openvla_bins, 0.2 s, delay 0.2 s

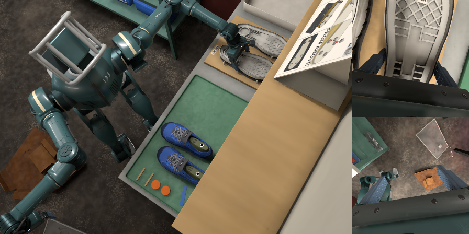R -539 433 1285, 12 33 93, -80 59 -10, 110. L 333 -285 1622, 41 49 77, -56 80 -21, 97. Base. Camera 1515, -12 -33 -93

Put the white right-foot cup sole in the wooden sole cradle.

128 128 128 128 128 128 255 128 129 130 128 128 128 201 128 128 128
